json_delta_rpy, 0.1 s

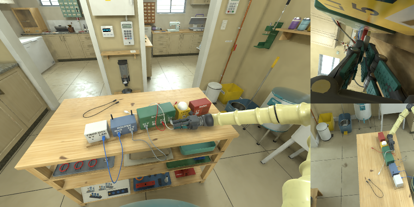R 632 -216 46, -1 100 -3, 1 -3 -100, 8. Base. Camera 136 -13 634, 78 -11 -62, -14 -99 0

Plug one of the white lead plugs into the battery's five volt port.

{"arm": {"position": {"x": 2.1, "y": 1.1, "z": 0.4}, "grip": 0.00}}
